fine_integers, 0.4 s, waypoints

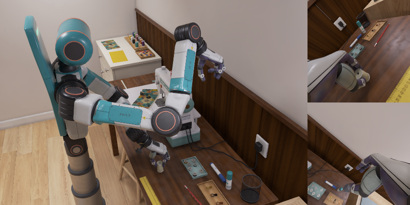R 566 -220 542, 0 0 -100, 100 0 0, 44, tips 15 18 122, 23 77 123, 6 77 123, -9 31 78, -19 32 70. L 370 -110 62, -1 0 -100, -97 26 1, 23, tips 16 -27 122, 24 -64 123, 6 -66 123, -8 -28 64, -17 -31 56. Camera 34 -1176 1057, 25 83 -50, 95 -32 -6
56555,-22035,54172,-22208,-22214,15,4365,1517,1837,12210,2347,7710,12306,600,7695,12283,-862,3104,7784,-1855,3200,7030,37041,-10997,6158,19141,-24889,-96,2320,1553,-2693,12218,2369,-6405,12309,618,-6620,12259,-770,-2837,6413,-1704,-3124,5607

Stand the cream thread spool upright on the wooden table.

56535,-22030,54182,-22204,-22216,18,4392,1529,1825,12212,2347,7731,12307,595,7663,12291,-866,3099,7746,-1805,3246,7145,37005,-10927,4140,19146,-24884,-51,822,1782,-4282,11768,2251,-5541,12117,596,-6019,12055,-780,-2838,6316,-1665,-3136,5660
